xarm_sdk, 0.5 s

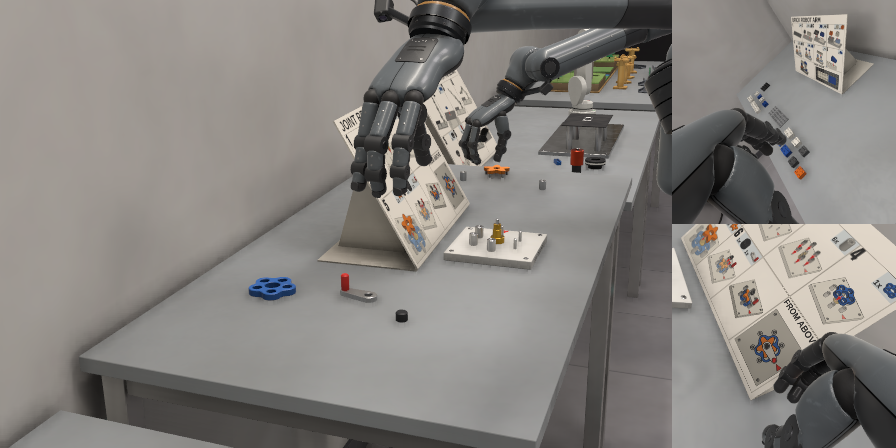R 505 -294 925, -1 2 -100, 79 62 1, 33, tips 16 22 123, 26 71 125, 6 72 125, -13 40 67. L 348 699 1154, 0 0 -100, -15 -99 0, 96, tips 17 13 122, 29 -106 123, 6 -107 125, -18 -107 121. Camera 48 1517 1373, 39 -87 -31, -91 -40 -3
right.set_servo_cartesian([504.8, -294.0, 925.4, 179.7, -1.1, 128.0])
right.set_gripper_position(294)
right.move_thumb(16.4, 21.8, 123.2)
right.move_index(25.8, 71.4, 124.7)
right.move_middle(5.6, 71.7, 124.7)
right.move_ring(-13.1, 39.9, 66.9)
left.set_servo_cartesian([348.1, 698.6, 1153.7, -179.9, -0.1, -8.4])
left.set_gripper_position(850)
left.move_thumb(16.9, 12.7, 122.0)
left.move_index(29.1, -106.0, 123.5)
left.move_middle(5.6, -107.0, 124.6)
left.move_ring(-18.0, -107.0, 121.0)

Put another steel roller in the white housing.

right.set_servo_cartesian([594.7, -362.6, 898.5, 180.3, -0.6, 115.3])
right.set_gripper_position(296)
right.move_thumb(16.4, 21.6, 123.2)
right.move_index(25.4, 71.5, 124.6)
right.move_middle(5.6, 71.7, 124.6)
right.move_ring(-13.1, 39.9, 67.0)
left.set_servo_cartesian([348.7, 698.5, 1153.6, -179.9, -0.1, -8.4])
